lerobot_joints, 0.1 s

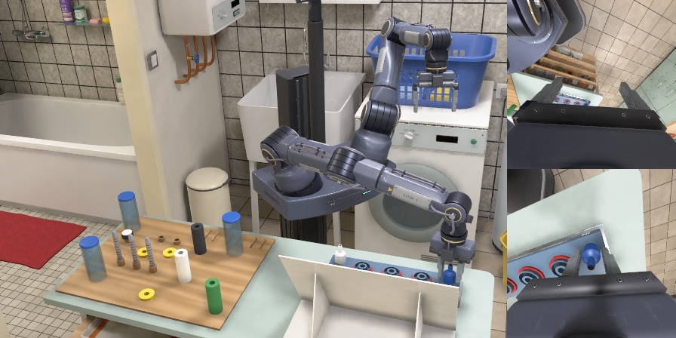R joints -8 81 31 37 -51 77 97, 647 -4 52, 0 0 -100, 90 44 0, 40. L joints -32 -31 -16 116 -24 89 -19, 248 281 353, 17 -11 -98, 56 83 0, 110. Torso joints 589. Base. Camera 1595 -1024 1125, -80 37 -47, 46 89 -8
{"right_j1.pos": -8.4, "right_j2.pos": 81.4, "right_j3.pos": 30.8, "right_j4.pos": 36.8, "right_j5.pos": -51.3, "right_j6.pos": 77.2, "right_j7.pos": 96.9, "right_grip.pos": 36, "left_j1.pos": -31.8, "left_j2.pos": -31.1, "left_j3.pos": -15.7, "left_j4.pos": 116.2, "left_j5.pos": -23.7, "left_j6.pos": 88.7, "left_j7.pos": -18.7, "left_grip.pos": 100, "t1.pos": 588.6, "forward.pos": 0.0, "left.pos": 0.0, "turn_left.pos": 0.0}

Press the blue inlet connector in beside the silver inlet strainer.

{"right_j1.pos": -8.3, "right_j2.pos": 81.3, "right_j3.pos": 30.8, "right_j4.pos": 36.6, "right_j5.pos": -51.2, "right_j6.pos": 77.5, "right_j7.pos": 96.7, "right_grip.pos": 45, "left_j1.pos": -31.8, "left_j2.pos": -31.0, "left_j3.pos": -15.8, "left_j4.pos": 116.3, "left_j5.pos": -23.7, "left_j6.pos": 88.5, "left_j7.pos": -18.7, "left_grip.pos": 100, "t1.pos": 588.7, "forward.pos": 0.0, "left.pos": 0.1, "turn_left.pos": 0.0}
